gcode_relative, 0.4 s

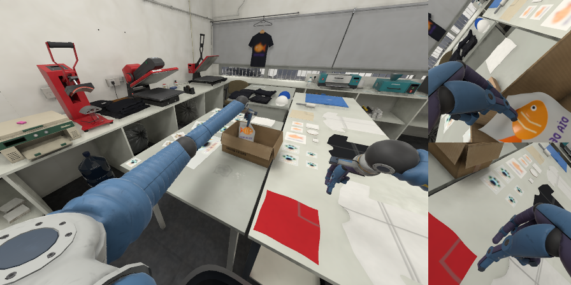R 619 -160 202, -9 9 -99, 99 9 -8, 17, tips 17 18 144, 15 67 142, 6 33 80, -9 31 70. L 1068 304 172, 14 -1 -99, -99 8 -14, 0, tips 17 -31 144, 15 -44 143, 7 -37 73, -9 -35 59. Camera 81 43 648, 73 41 -54, 49 -87 -1

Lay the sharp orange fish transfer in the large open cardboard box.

T1 G91 G1 X0.0 Y0.1 Z0.0 A0.0 B0.0 C0.0 S18.4
T2 G91 G1 X0.3 Y0.0 Z-9.4
